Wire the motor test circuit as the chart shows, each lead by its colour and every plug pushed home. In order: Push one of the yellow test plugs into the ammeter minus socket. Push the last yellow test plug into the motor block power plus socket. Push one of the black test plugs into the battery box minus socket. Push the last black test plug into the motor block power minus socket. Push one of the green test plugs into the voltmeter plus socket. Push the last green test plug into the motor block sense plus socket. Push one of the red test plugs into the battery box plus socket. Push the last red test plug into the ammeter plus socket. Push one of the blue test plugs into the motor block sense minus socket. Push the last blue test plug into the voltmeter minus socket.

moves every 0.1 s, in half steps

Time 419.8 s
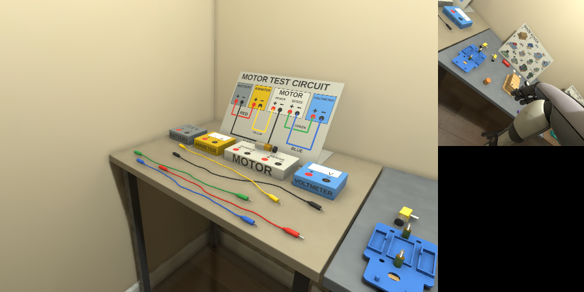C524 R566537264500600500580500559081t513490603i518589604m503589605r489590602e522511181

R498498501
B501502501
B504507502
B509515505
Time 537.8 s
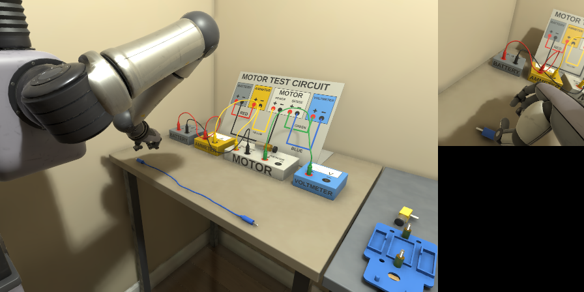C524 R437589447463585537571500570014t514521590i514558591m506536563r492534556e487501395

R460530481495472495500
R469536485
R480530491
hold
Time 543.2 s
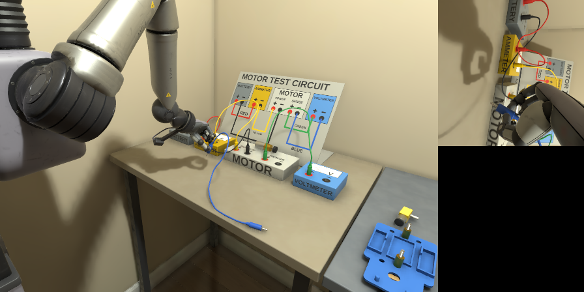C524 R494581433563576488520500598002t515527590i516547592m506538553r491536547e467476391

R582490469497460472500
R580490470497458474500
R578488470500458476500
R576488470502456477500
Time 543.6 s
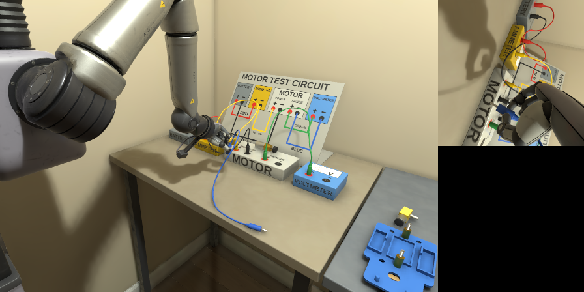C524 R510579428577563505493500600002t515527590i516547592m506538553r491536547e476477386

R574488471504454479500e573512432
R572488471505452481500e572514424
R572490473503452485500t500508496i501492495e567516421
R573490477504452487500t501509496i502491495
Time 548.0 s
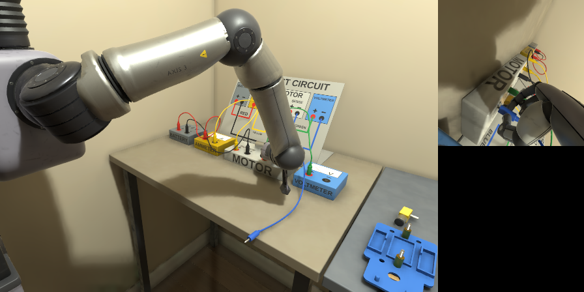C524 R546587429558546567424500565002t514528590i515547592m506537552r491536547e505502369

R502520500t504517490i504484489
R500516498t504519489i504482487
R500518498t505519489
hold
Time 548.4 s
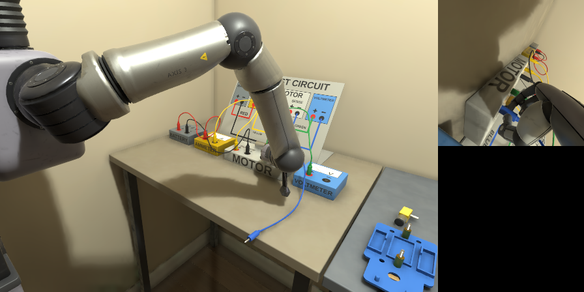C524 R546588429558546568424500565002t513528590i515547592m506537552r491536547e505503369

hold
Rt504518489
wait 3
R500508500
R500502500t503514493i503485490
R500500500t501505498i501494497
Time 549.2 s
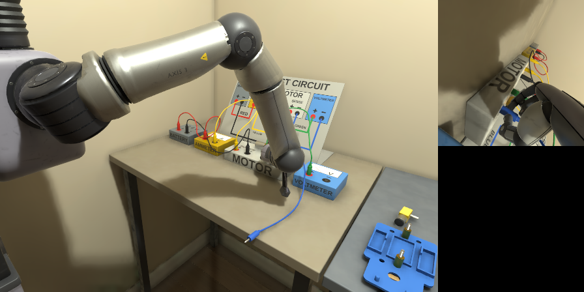C524 R546589429558546567424500565001t512529590i515548592m506537552r491536547e505503369

R500498500t500499500i500501500
R500496500t500497500i500502500
R498494498t500496500i500503500
R488488488t500495501i500504500
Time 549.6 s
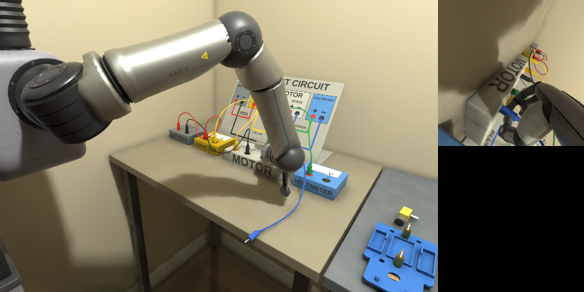C524 R546588429558547567424500565005t512526589i515550592m506537552r491536547e505502369

R477480474500500500500t501494500i499510499m500499504r500499504
R464470460495500505500i499508499m500500506
R459466452488502512500t501498500i499505499m500500506r501499504
R458470448477504520500t501500501m500500505r501499505
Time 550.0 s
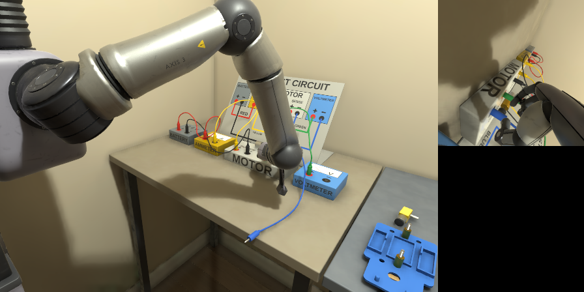C524 R542585423557550566424500565014t513521590i514558591m506537557r491535550e503496366

R464478445470504528500t501500501m500500504
R470486442465506531500m500500504r500499504
R475492439465506533500
R479498439463506535500
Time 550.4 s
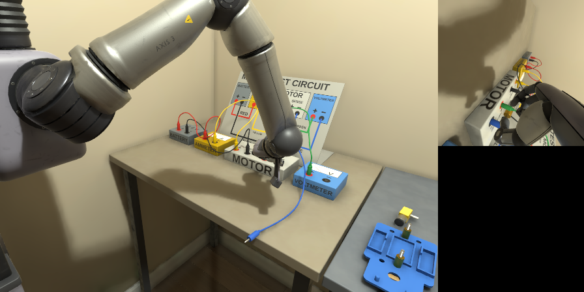C524 R537582415550567555426500567014t514521591i514558591m506537562r492534555e497486367

R481502438463506535500
R481504438463506535500
R483504438465506534500
R483504436465506534500
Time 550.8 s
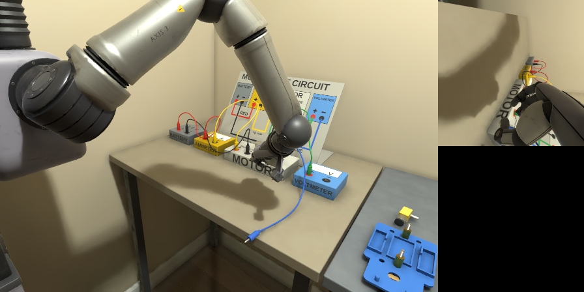C524 R533583404537585537428500570014t514521591i514558591m506537562r492534555e493484372

R483504436466506536500
R482504434466506536500
R483506436466506536500
R483506436466506536500
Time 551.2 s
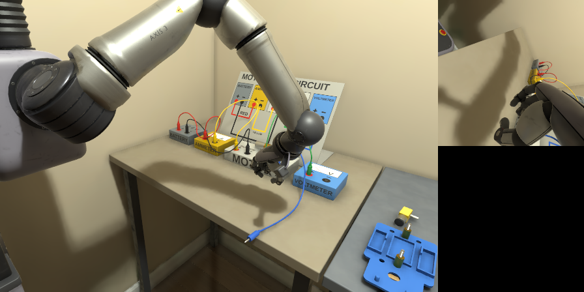C524 R530585392519596519431500572014t514521591i514558591m506537562r492534555e493487376

R483506438466506536500
R481504438466506536500
R481504436466504536500
R481504436468504538500
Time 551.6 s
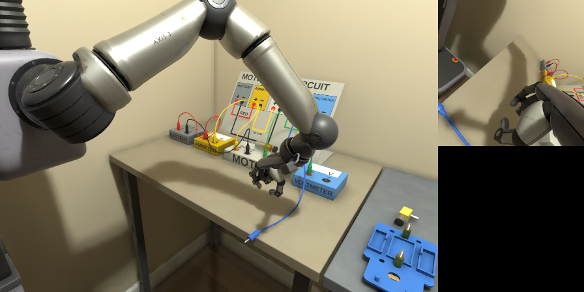C524 R527586380496600496434500575014t514521591i514558591m506537562r492534555e495492379

R480506434468506538500
R482508434468506538500
R481512436468506538500
R481516436472506535500e530552485
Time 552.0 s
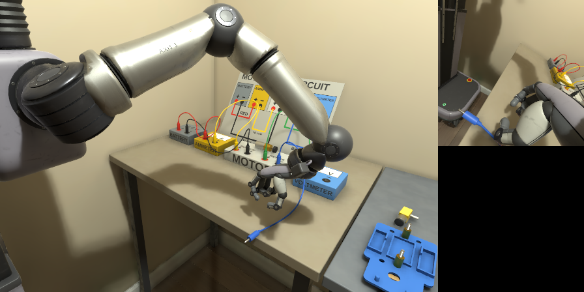C524 R523588368474594478436500577014t514521591i514558591m506537562r492534555e499500379

R481520438475504531500
R483530450483504521500
R486536466
R491528483
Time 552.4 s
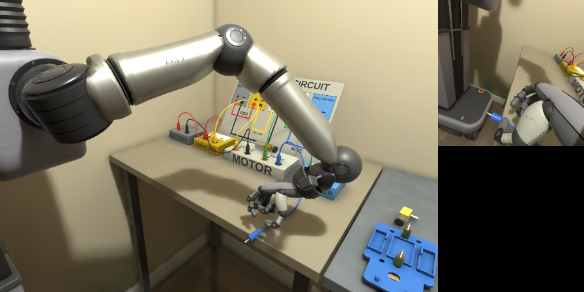C524 R521592359460586469438500578014t514521591i514558591m506537562r492534555e503508377

hold
R498504498
hold
hold
R491514508
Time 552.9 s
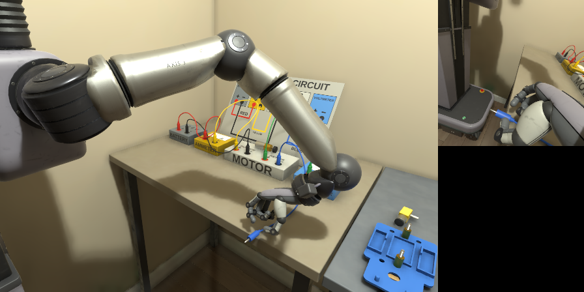C524 R520594358460586469438500579014t514521591i514558591m506537562r492534555e504509377

R484528513502502498500
R484534513
R491532508
R496526503
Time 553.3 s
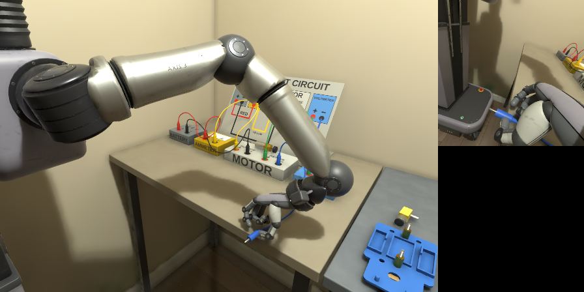C524 R519598360460587469439500579014t514521591i514558591m506537562r492534555e504512377

R498520500
R498514500
hold
R498504500
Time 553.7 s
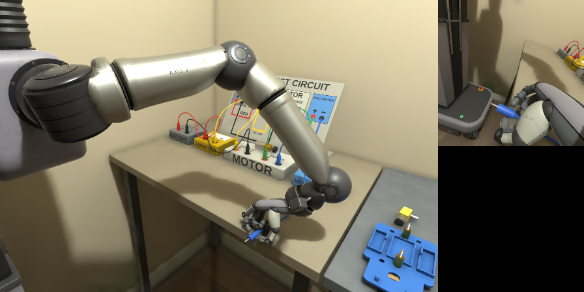C524 R519602360461587470439500579014t514521591i514558591m506537562r492534555e504514377

hold
R498500500t500505500i500496501
hold
R498498500i500496501
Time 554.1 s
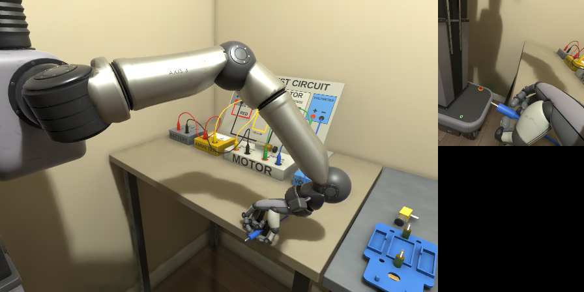C524 R518602360461587470439500579011t514523591i514556591m506537562r492534555e504514377

Ri500495500
Ri501495500
Rt500501500i500495500
Rt500502500i500495500
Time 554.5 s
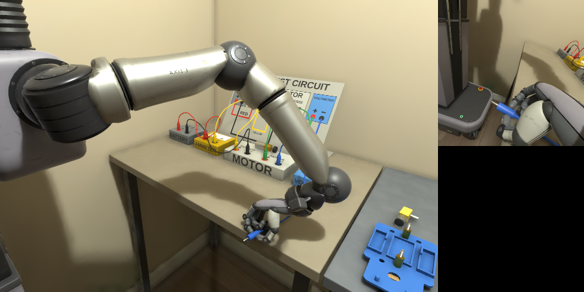C524 R518602360461587470439500579005t514526591i515550592m506537562r492534555e504514377

Rt500503500i500495500
Rt501501499i501498499
Rt501506496i501494496m500500498r500500498
Rt502511493i503490493m500500497
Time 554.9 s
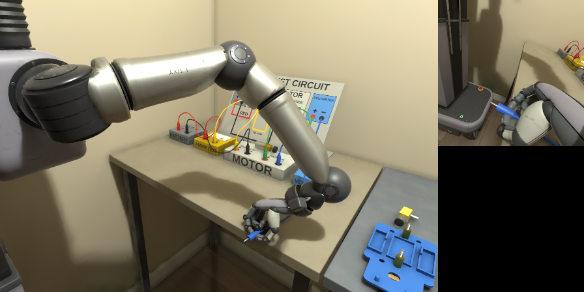C524 R518602360461587470439500579004t514527591i515548592m506537562r492534555e504514377

Rt501507496i501494496r500500497
Rt500505499i499494498m500500497
Rt501505499r500500498
Rm500500497r500500498
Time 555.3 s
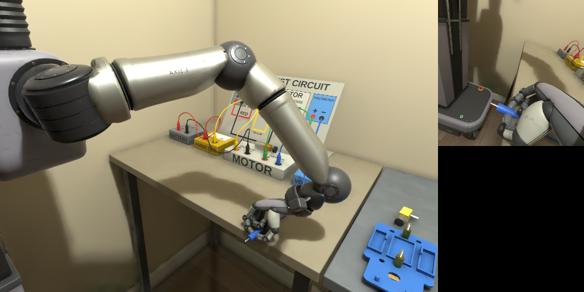C524 R518602360461587470439500579002t514528590i516548591m506537559r492534552e504514377

Rr500500498
hold
Rt501506497m500500498r500500498
R500488500
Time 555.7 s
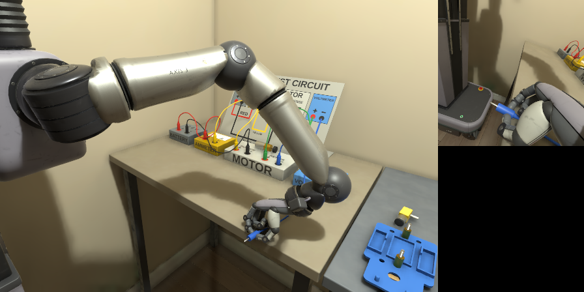C524 R518602360461587470439500579002t514527590i515547592m506537556r492534550e504514377

R501474504
R510456510503500493500m500500498r500501498
R520446521510498486500
R528442530518498476500
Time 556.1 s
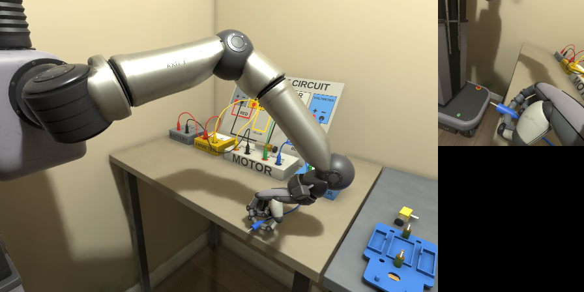C524 R521595362465589472438500579002t514528590i515547592m506537554r492535548e503509378

R535444537525498469500
R538446542528496465500m500501499r500501499e479430485
R542446543530496462500
R544448541530496462500
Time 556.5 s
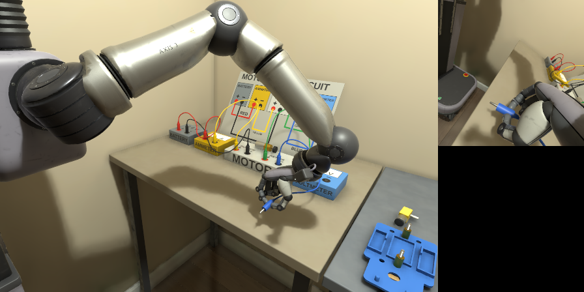C524 R528587369484598487437500578003t514528590i515547592m506538553r492535547e500498376

R547452538530496462500
R551456536530496462500
R555460535532498460500
R559462534532498462500
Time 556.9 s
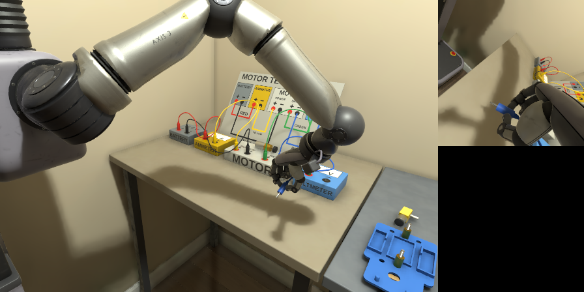C524 R536581375503600503435500576003t514528590i515547592m506538553r492536547e497490372

R558466532532498462500
R561468534532496462500
R560470538532496462500
R560474540532496462500
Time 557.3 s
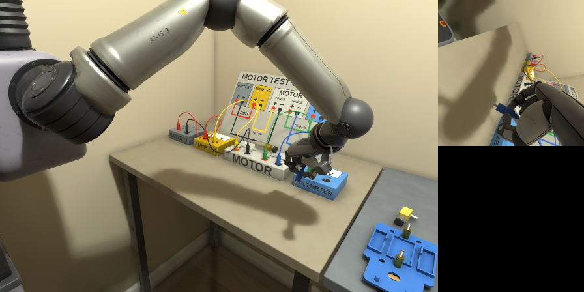C524 R549575383526594524434499575003t514528590i515547592m506538553r492536547e498487367

R558478543532498462500
R557486547532498462500
R556490551532498462500e518512464
R552494554532496462500t501506498i501493496r500501500
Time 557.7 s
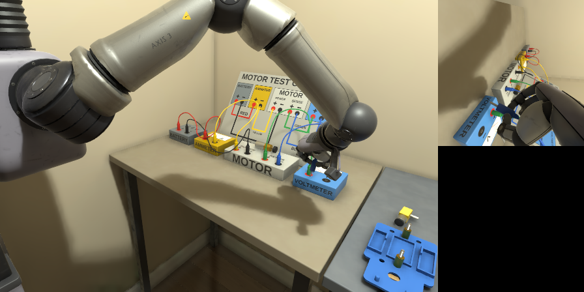C524 R558572390542582539432500574003t514528590i515547592m506538553r492536547e500488362

R552498554532496462500t502508497i502492495
R550506552534496464500t501509496i502490494
R550514552534498464500t501511495i502490493
R547524551531498466500t502512494i502488492
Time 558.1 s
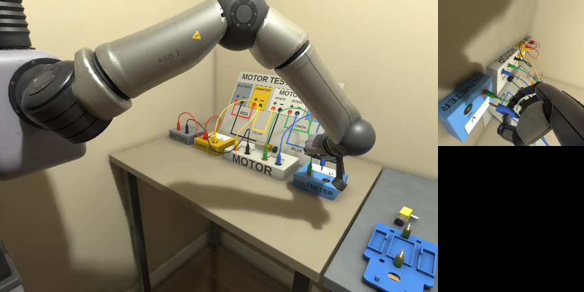C524 R568573401557560556431500572002t514528590i518547591m506538553r492536547e505495357

R542534545527498471500t502514493i501487491
R533540535519498480500i501488492
R520542523510500488500
R508530513t502513494i502489493
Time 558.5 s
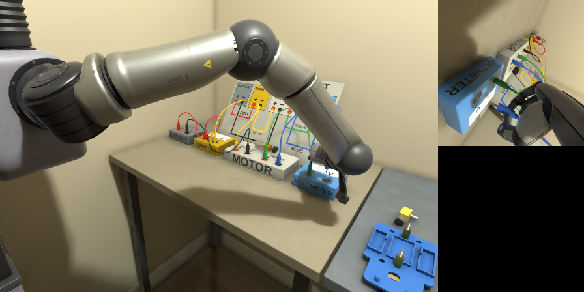C524 R574579407563547562430500571002t514528590i516546591m506538553r492536547e509506357

R501516506t502508497i501493496
Rt502505498i501495497
hold
Rt501506498
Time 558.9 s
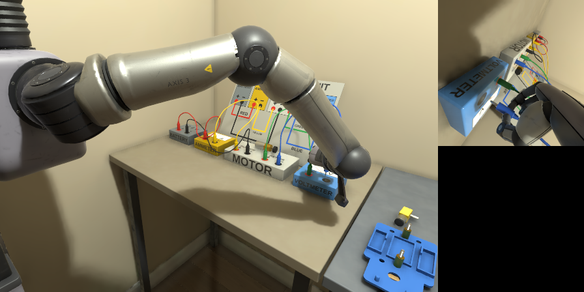C524 R574580407563547562430500571003t515527590i516547591m506538553r492536547e509508357

hold
hold
hold
hold
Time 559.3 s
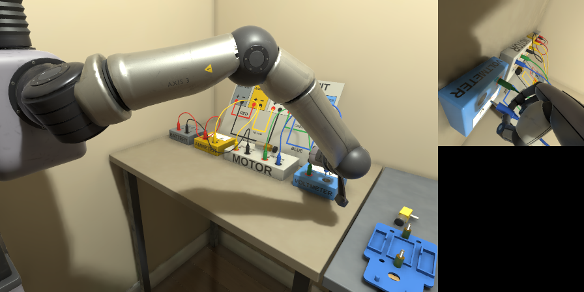C524 R574581407563547562430500571003t515527591i516547591m506538553r492536547e510508357

hold
hold
R499504494490500500500
R502510489482500499500
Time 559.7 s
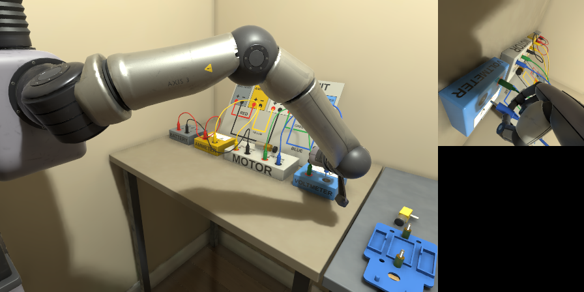C524 R574581407563549560430502571003t515527591i516547591m506538553r492536547e509508357

R503512491484500499500
R499512496
R498512498
R498512498498500500500
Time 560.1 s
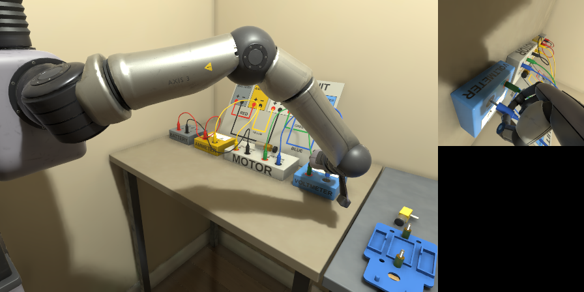C524 R575583406563552558430506571003t515527591i516547591m506538553r492536547e509508359

R498510498
R498512498t501507497
Rt501509496i501493497
Rt502510495i502491496
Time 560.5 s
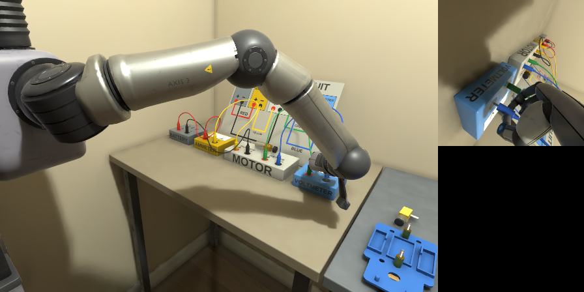C524 R574585406563552558430506571003t514528590i516547591m506538553r492536547e509509359

R500504500t502512495i502490495
Rt502512494i502488493
Rt501513493i501487491
hold
